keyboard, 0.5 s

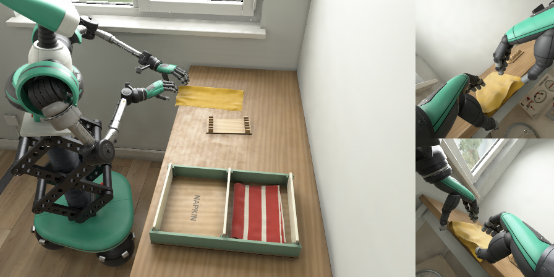R -177 930 1395, 67 67 32, 60 -75 29, 40, tips 15 19 125, 21 74 126, 4 75 125, -12 75 121, -28 77 109. L -146 943 1484, 52 81 -26, -73 58 36, 86, tips 15 4 124, 21 -98 125, 4 -97 125, -13 -98 121, -27 -96 106. Base. Camera 975, 0 66 75, 100 0 0

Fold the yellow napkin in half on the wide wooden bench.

R> a2 f5 w7
